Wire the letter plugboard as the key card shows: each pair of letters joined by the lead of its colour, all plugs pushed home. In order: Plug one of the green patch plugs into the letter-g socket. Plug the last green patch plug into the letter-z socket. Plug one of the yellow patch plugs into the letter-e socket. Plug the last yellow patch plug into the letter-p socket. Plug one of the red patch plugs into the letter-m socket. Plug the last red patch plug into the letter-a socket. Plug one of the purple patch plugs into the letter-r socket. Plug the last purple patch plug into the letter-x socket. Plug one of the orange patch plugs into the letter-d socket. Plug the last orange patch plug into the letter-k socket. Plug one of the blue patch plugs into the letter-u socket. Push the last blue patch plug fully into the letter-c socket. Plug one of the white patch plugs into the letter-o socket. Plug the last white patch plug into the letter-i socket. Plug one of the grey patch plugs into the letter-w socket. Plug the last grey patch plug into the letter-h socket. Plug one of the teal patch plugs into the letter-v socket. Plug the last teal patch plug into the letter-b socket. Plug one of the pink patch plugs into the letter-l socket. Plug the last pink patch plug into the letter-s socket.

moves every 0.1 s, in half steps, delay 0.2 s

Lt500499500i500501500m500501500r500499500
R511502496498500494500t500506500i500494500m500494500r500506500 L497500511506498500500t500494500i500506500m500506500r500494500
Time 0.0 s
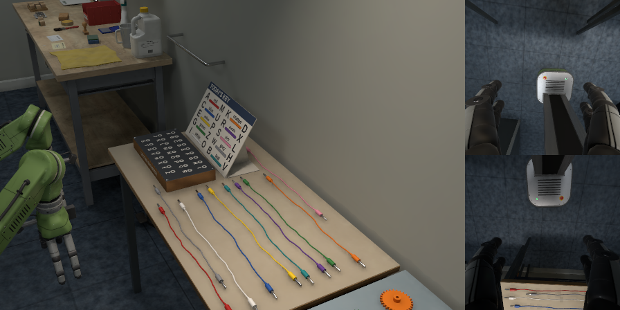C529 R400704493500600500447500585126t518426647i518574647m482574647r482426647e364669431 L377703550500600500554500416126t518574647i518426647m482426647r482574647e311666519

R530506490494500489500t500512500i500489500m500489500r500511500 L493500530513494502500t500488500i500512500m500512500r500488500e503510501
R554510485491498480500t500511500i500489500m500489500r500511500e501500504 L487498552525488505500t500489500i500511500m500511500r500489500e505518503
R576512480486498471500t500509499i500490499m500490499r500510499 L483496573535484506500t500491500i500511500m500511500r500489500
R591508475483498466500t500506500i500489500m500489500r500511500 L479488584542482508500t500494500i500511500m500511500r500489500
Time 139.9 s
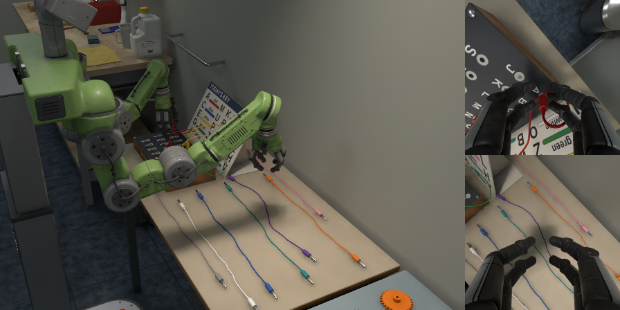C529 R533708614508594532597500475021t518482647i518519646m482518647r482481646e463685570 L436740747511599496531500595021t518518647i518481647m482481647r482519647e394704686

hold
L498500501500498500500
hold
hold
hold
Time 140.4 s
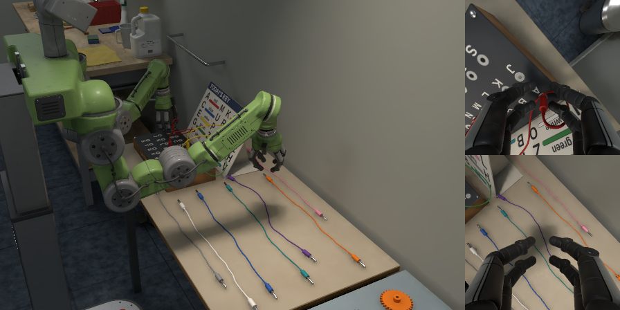C529 R533708614508594532597500475021t518482647i518519646m482518647r482481646e463685570 L436740747511599496530500595021t518518647i518481647m482481647r482518646e394704686

Lt500495500i500506500m500505500r500495500
hold
Lt500495500i500506500m500505500r500495500
Lt500495500i500506500m500505500r500499500
Lt500495500i500506500m500506500
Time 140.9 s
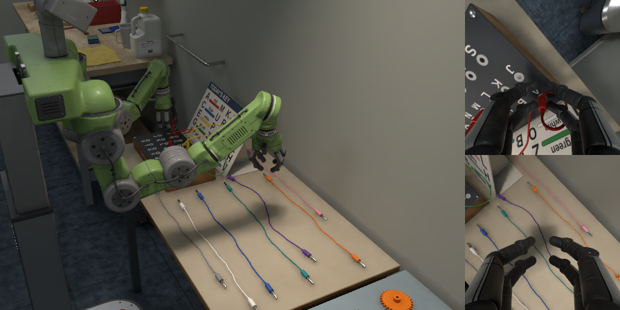C529 R533708614508594532597500475021t518482647i518519646m482518647r482481646e463685570 L436740748511599496530500595010t518513647i518487647m482486647r482514647e394704686

Lt500495500i500506500m500501500
Lt500495500i500506499m500500499
Lt500495500i500507499
Lt500495500
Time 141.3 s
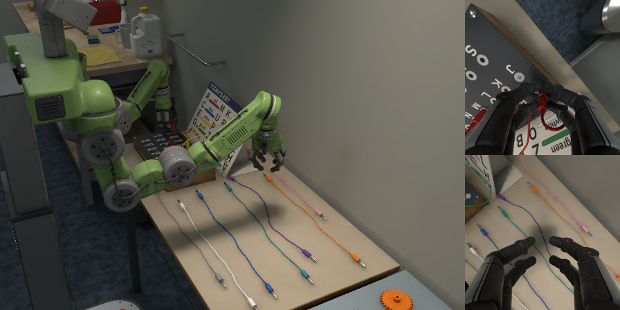C529 R533708614508594532597500475021t518482647i518519646m482518647r482481646e463685570 L436740748511599496530500595000t518507647i518493647m482487647r482515647e394704686

Lt500494499i500506499
Lt500495498i500507497m500505498r500495498
Lt500488494i500518491m500516494r500484494
Lt500481489i500529483m500526487r500473487
Lt500476486i500535477m500532482r500467482
Lt500477486i500535477m500532482r500468482
hold
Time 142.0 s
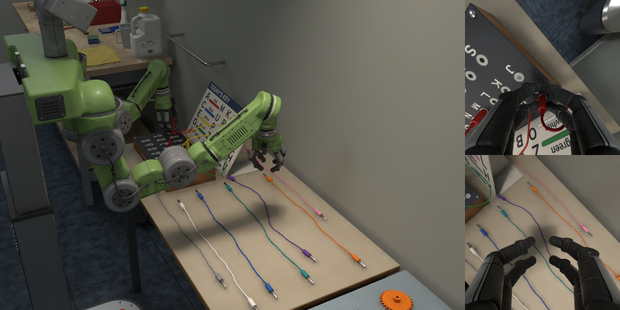C529 R533708614508594532597500475021t518482647i518519646m482518647r482481646e463685570 L436741748511599496530500595000t518504647i518495648m482488646r482512646e394704686

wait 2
L499492498
L499490498
L499486498
R499498496 L499482496
L499480496501500497500
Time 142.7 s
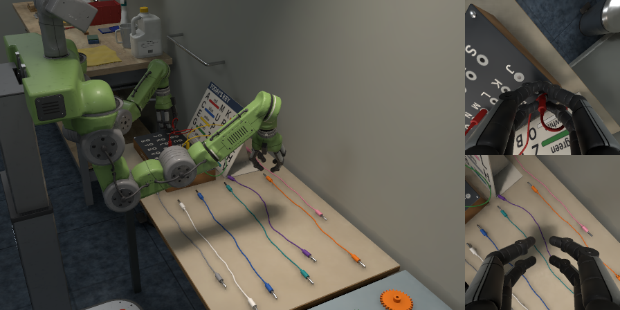C529 R533708614508594532597500475021t518482647i518519646m482518647r482481646e463685570 L436740748511599496530501595000t518504647i518495648m482488646r482512646e395703686

L499476496
L499474498
L499478498
L497490497
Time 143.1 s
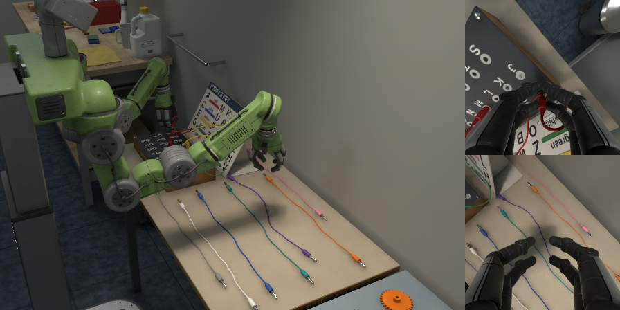C529 R533707614508594532597500475021t518482647i518519646m482518647r482481646e463685570 L436736748512599497530500595000t518504647i518495648m482489646r482512646e395701686

hold
hold
hold
hold
